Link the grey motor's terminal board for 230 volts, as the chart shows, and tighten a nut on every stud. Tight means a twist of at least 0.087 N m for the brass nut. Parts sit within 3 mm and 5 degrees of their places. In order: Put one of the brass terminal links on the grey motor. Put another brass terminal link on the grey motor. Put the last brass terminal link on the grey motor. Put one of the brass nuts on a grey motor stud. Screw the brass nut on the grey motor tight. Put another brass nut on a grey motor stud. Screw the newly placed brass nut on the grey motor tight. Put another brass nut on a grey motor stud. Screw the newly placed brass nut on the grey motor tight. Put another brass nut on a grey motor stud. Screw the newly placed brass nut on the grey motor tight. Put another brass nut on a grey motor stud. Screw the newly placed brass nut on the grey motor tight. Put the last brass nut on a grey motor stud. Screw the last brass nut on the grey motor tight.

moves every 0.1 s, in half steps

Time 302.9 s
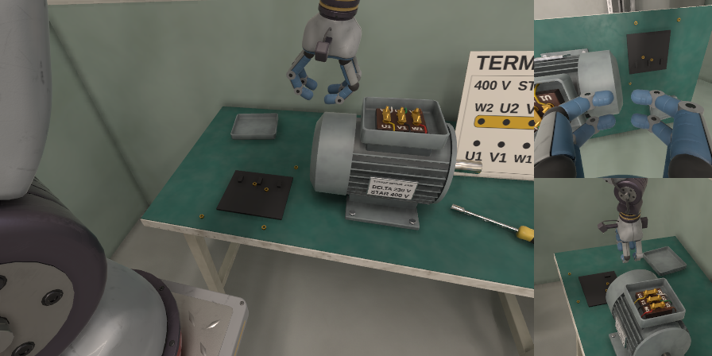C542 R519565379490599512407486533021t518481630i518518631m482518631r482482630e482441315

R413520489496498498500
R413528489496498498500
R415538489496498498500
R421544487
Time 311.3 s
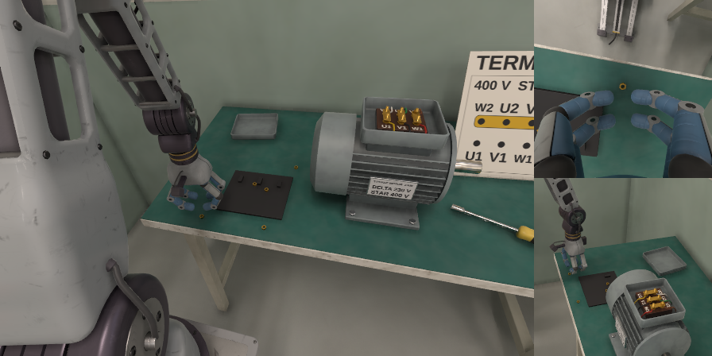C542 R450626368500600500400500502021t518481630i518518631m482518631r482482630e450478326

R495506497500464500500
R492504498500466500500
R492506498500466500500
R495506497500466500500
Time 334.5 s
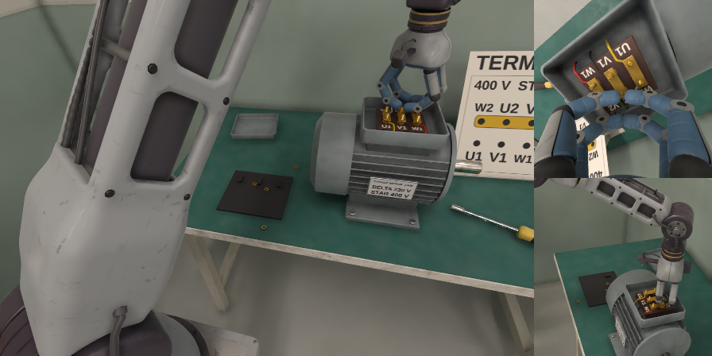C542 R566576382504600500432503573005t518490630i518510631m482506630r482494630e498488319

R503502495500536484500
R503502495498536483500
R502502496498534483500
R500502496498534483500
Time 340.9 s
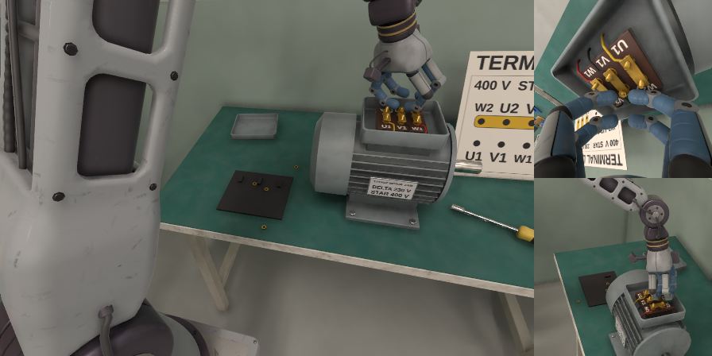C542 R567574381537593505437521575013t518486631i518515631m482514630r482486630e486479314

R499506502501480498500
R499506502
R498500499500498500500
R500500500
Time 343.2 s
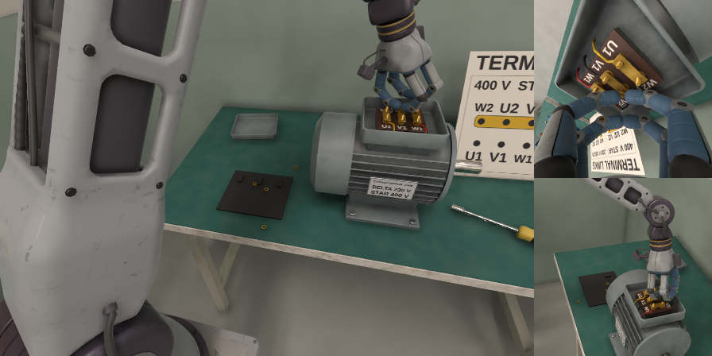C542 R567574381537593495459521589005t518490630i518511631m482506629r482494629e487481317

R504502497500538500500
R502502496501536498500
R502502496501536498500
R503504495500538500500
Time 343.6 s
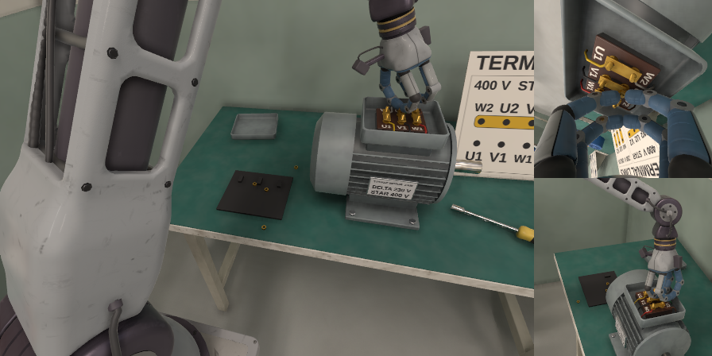C542 R568574379535593486485521597005t518489630i518510631m482506629r482494629e489483320

R500502496500538500500
R500502496500536500500
R500502496500536500500
R501504494500538500500
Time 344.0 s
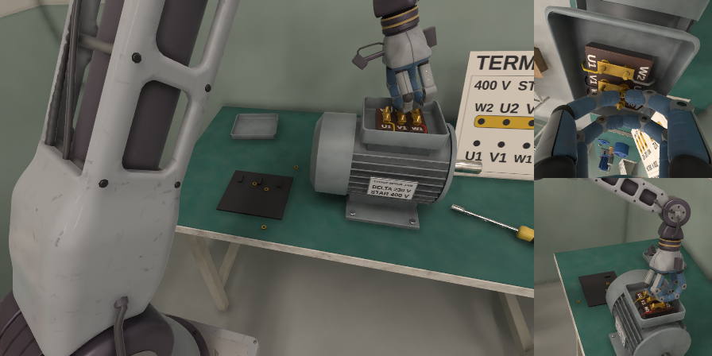C542 R568574378529593477512520597005t518489631i518510631m482506629r482494629e491487323

R500504496500538500500
R498504495500536500500
R498504495500536500500
R498504495500538500500
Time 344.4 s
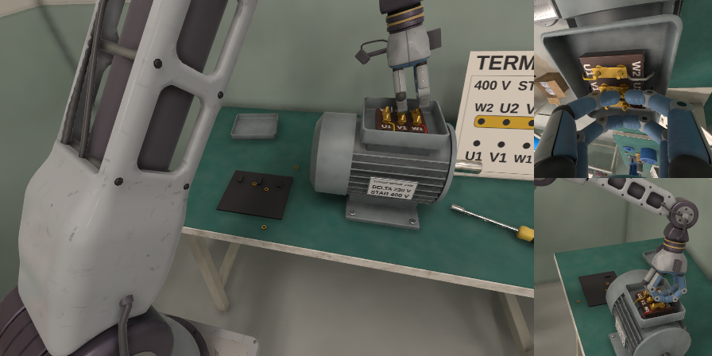C542 R568574377522593470538520590005t518489631i518510631m482506629r482494629e494490326

R498502495500538500500
R498502495500536500500
R498502495500536500500
R497504496500536500500
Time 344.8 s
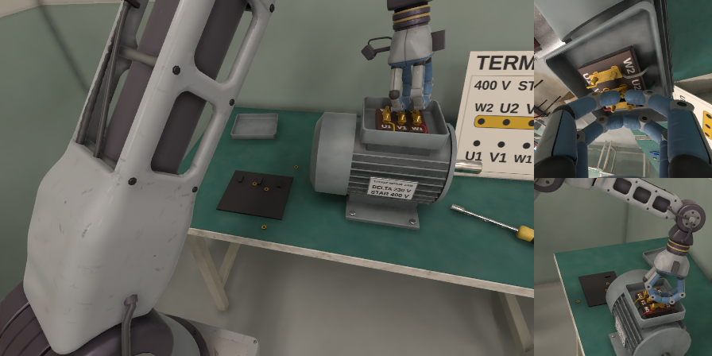C542 R567574376513593465561520577005t518489631i518510631m482506629r482494629e498493328

R497504496500538500500
R496504495500538500500
R496504495500536500500
R497504496500536500500
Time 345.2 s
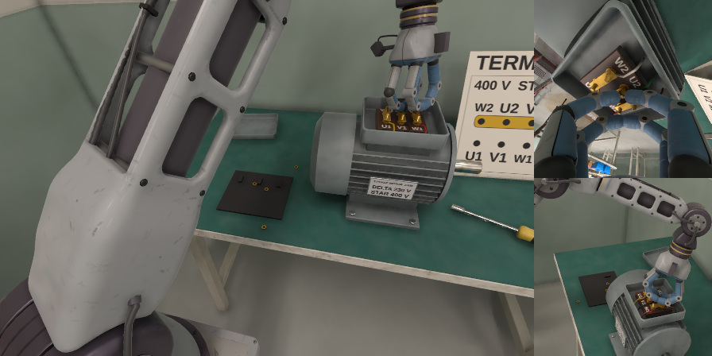C542 R566574375503593464579520557005t518490630i518510631m482506629r482494629e501496329

R496504495500536500500
R495504497500536500500
R495504497500538500500
R495504497500536500500
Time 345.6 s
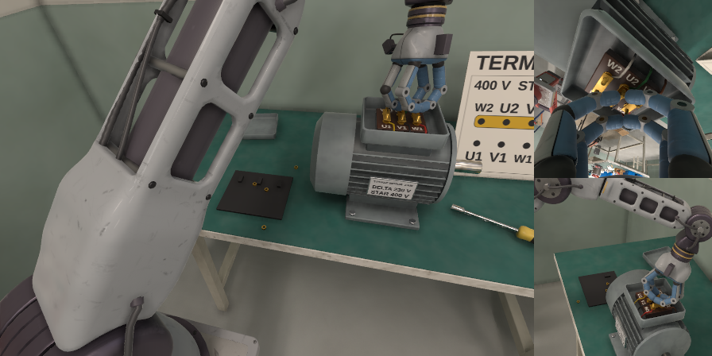C542 R565575374493593465592520533005t518490630i518510631m482506629r482494629e504498330

R496504498500528500500
R496504498499520502500
hold
hold
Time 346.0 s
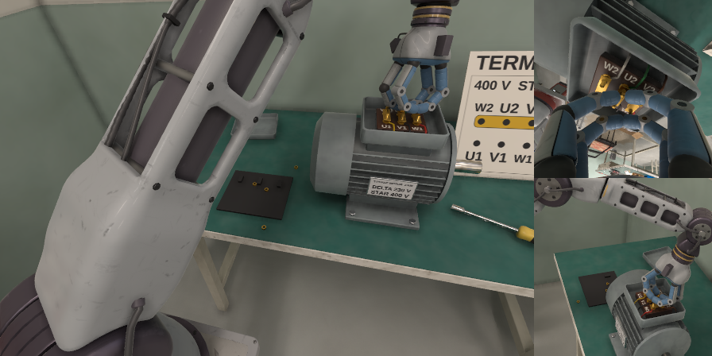C542 R564574374488593466595520522005t518490631i518510631m482506629r482494629e506500330

R500500500500500500500
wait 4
Rt500502499i500497499m500499499r500501499
Rt500499500i500499500m500500501r500500501
Ri500501500m500501500r500499500
hold
Rt500498500i500502500m500501499r500499499
Rt500498500i500503500m500502500r500498500
Rt500496500i500504500m500504500r500496500
Rt500498500i500503500m500506501r500495501
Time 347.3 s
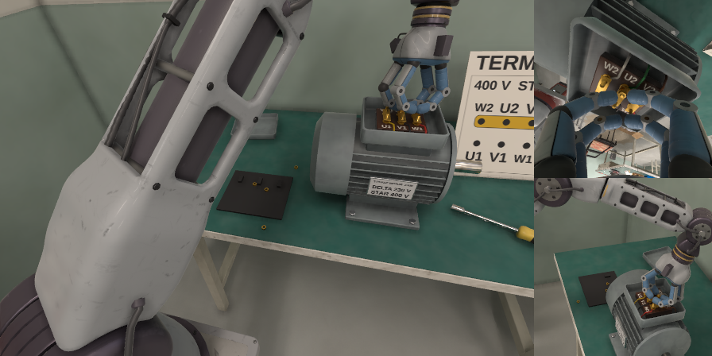C542 R564575374488593466595520522012t518486631i518514631m482510630r482490630e506500330

Ri500501500r500495501
hold
R500498500500496500500
R502496501500490500500m500501500
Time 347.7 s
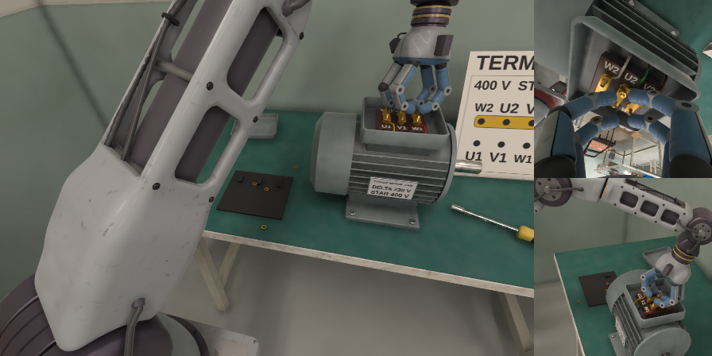C542 R564574374489593465595520524013t518485631i518515631m482514630r482486630e506500330

R504496502498472499500
R506498506498448499500
R507500508500426500500
R507500508500412500500
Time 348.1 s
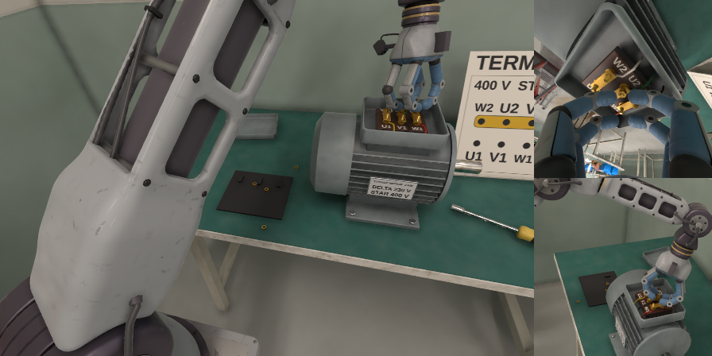C542 R566574375505593463576520561013t518485631i518515631m482514630r482486630e502497330

R506498510500406500500
R504498514500404500500
R503500515501402498500
R500500516501402498500
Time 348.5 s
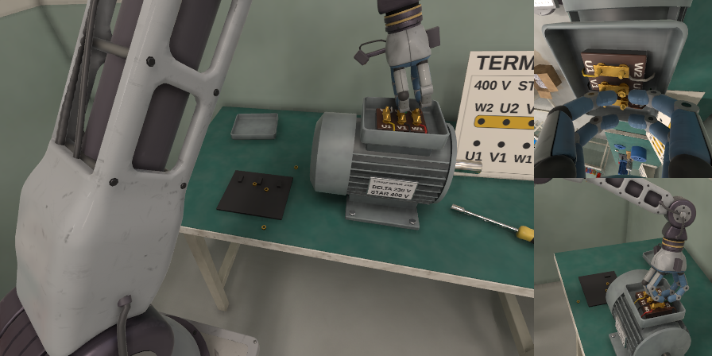C542 R568574378528593476517520597013t518485631i518514631m482514630r482486630e493489325

R497498514500404500500
R496500512500404500500
R495500509500410500500
R495498509500420500500
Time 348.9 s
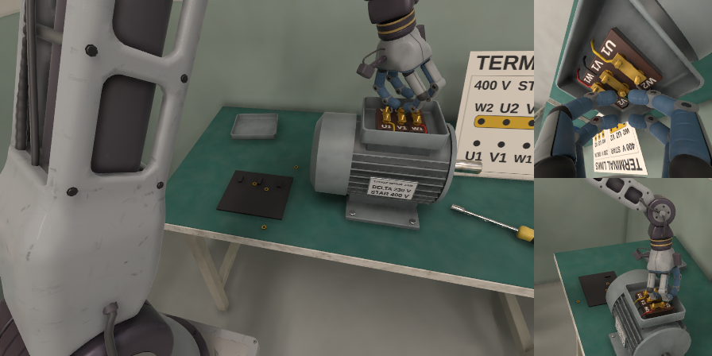C542 R567574381537593498452521585013t518485631i518514631m482514630r482486630e487481317

R496500507500440500500
R496504503500466500500
R497506501500484500500
hold
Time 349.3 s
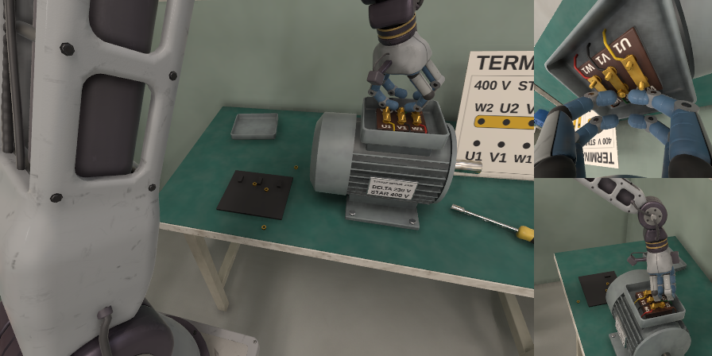C542 R567575382537593507433521572013t518485631i518514631m482514630r482486630e486479313

hold
Rt500501500i500499499
Rt500504500i500496499m500496500r500504500
Rt500505500i500495500m500495500r500505500
Rt500505500i500495500r500505500
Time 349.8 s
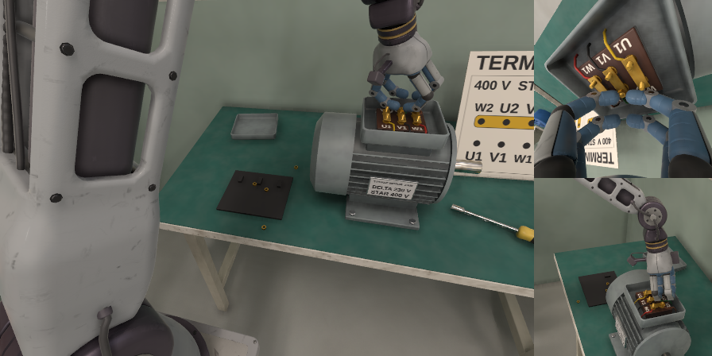C542 R567575382537593507433521572006t518489631i518511631m482511630r482489631e486479313

Rt500499500i500495500m500495500r500505500
Ri500499500m500495500r500505500
Ri500500499m500495500r500505500
Rt500502499i500498499m500499499r500501499
Rt500504498i500494497m500497497r500503497
Rt500504498r500504496
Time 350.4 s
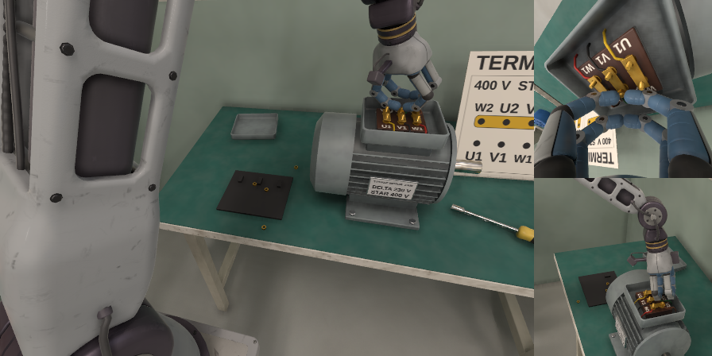C542 R567575382537593507433521572005t518489630i518510631m482507630r482494629e486479313

Ri500493497m500496498
Rm500496498r500504498
hold
Rt500504498
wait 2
R501502498500506500500
R503502499500514500500
R504502497500524500500
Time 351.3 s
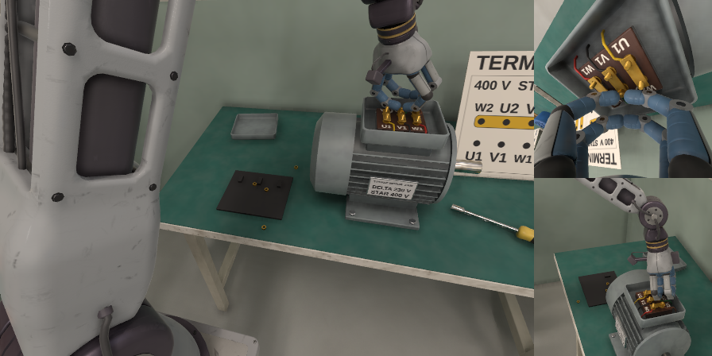C542 R567575382537593505437521575005t518489630i518510631m482506630r482494630e486479314

R505502496500532500500
R505502496500536500500
R503502495501538498500
R503502495501538498500
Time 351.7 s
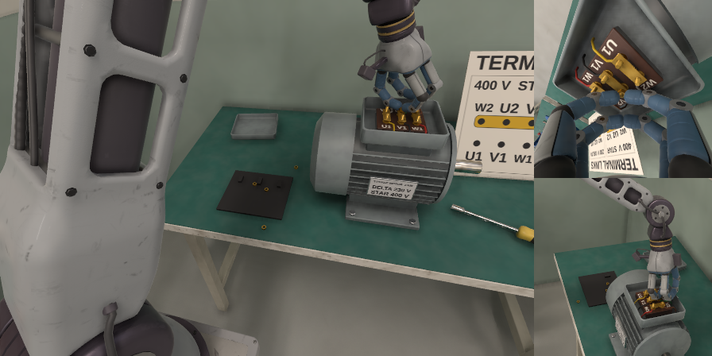C542 R567575381537593496458521588005t518489630i518510631m482506630r482494630e487481317

R503502495500538500500
R503502495500536500500
R501502494500536500500
R501502494500536500500
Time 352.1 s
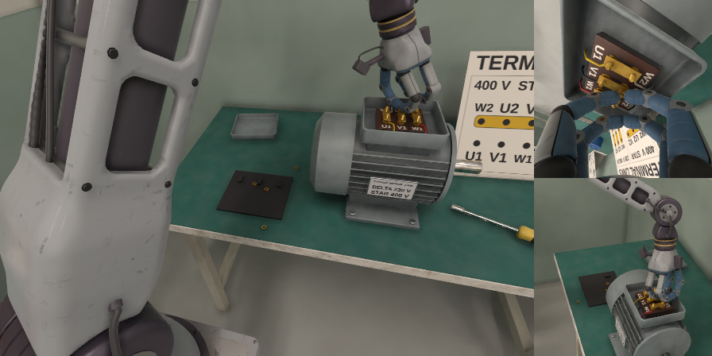C542 R568575380535593486484520597005t518489630i518510631m482506630r482494630e489484320

R501504494500538500500
R501504494500538500500
R498502495500536500500
R498502495500536500500
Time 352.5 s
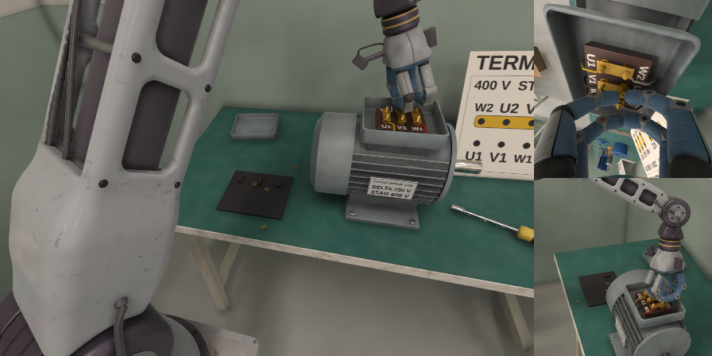C542 R568575378529593478510520597005t518489630i518510631m482506630r482494630e492487324

R499502493500538500500
R498502495500538500500
R498504495500536500500
R498504495500536500500
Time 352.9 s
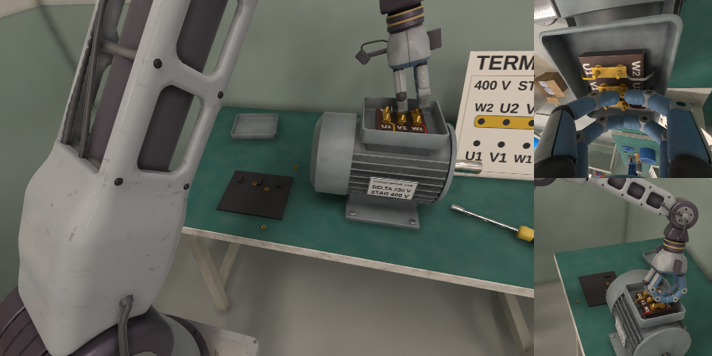C542 R568575377522593471537520591005t518489630i518510631m482506630r482494630e495490326

R497502496500536500500
R496502495500538500500
R496502495500538500500t500503499i500492495
R496504495500536500500
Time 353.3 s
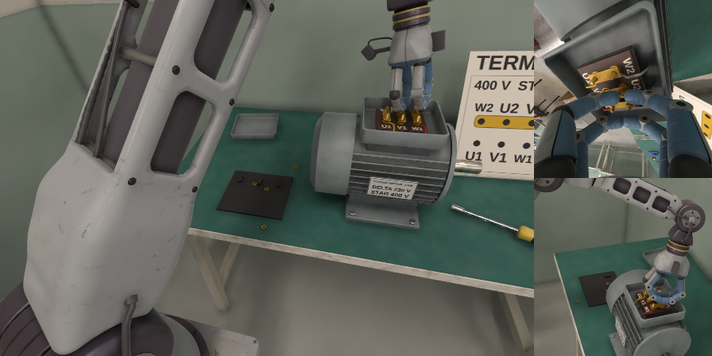C542 R567575376513593466560520577005t518489630i518510631m482506630r482494630e498493328

R496504495500536500500
R496504495500536500500
R496504495500538500500
R495504497500538500500
